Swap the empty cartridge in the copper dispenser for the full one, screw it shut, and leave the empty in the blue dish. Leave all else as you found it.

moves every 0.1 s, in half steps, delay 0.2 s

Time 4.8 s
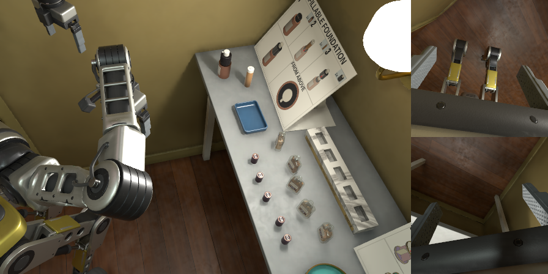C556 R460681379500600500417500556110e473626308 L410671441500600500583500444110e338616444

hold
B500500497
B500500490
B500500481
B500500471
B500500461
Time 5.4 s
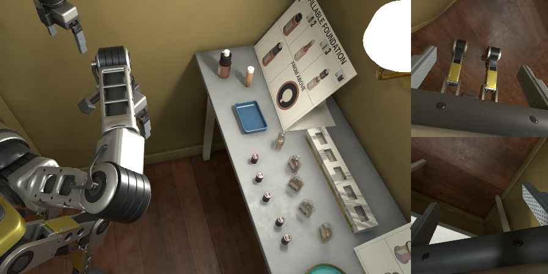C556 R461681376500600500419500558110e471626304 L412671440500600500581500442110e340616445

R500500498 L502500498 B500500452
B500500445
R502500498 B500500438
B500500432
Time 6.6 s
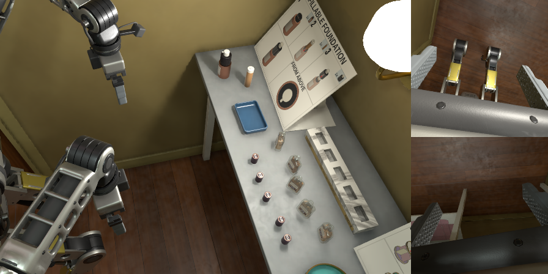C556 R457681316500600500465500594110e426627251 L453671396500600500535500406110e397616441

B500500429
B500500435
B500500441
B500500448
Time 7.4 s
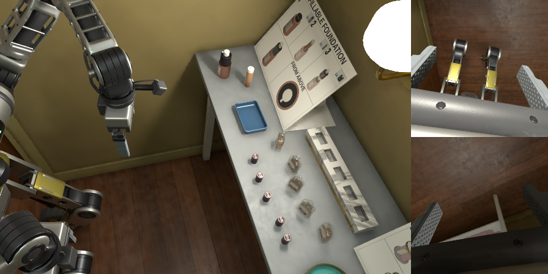C556 R439681286500600500500500600110e388627235 L463671362500600500501500400110e425616424

R500500502 L500500502 B501500492
B507500490
B518500477
B531499459
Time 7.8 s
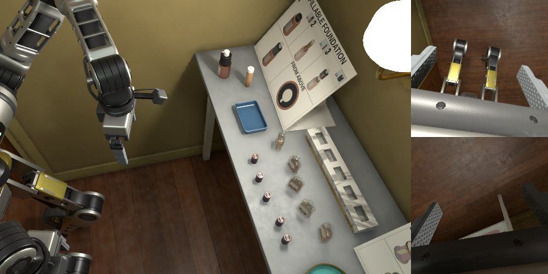C556 R437680283500600500503500600110e384626235 L464670359500600500497500400110e429616422

R504502497 L504502497 B541498445
B548497436
R500500498 L501500496 B552497431
B553497429
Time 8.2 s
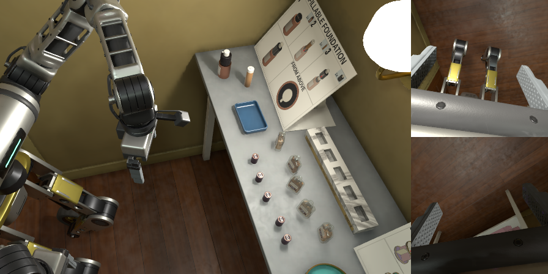C556 R443681271500600500518500598110e383626231 L480671342500600500482500402110e454616410

B550497432
B544497440
R498500500 B535498452
L498500502 B525499466
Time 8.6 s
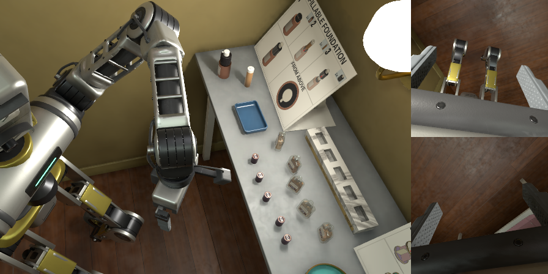C556 R446681254500600500538500593110e379626227 L497671316500600500463500407110e486616387

B513499482
R500498502 L499498504 B504500497
B502500509
B506500519
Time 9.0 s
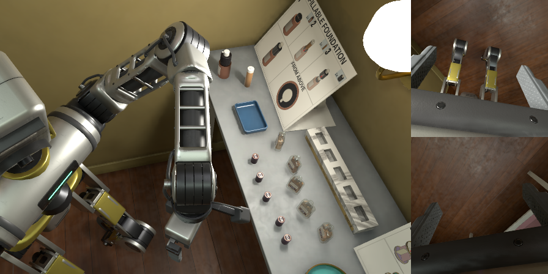C556 R447681248500600500543500590110e378626226 L502671307500600500457500410110e495616379

B511500527
R504502499 L502502500 B514501535
B517501543
B520501551
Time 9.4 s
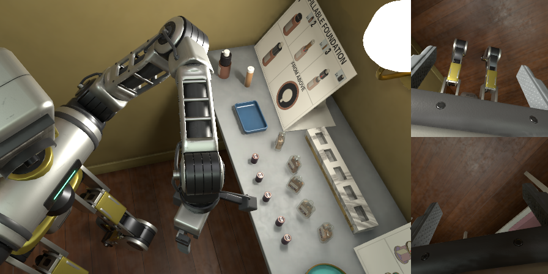C556 R457681250500600500536500593110e391626222 L507671313500600500464500407110e495616384

L502500502 B523501558
B526501564
R500500502 B527502570
B529502574
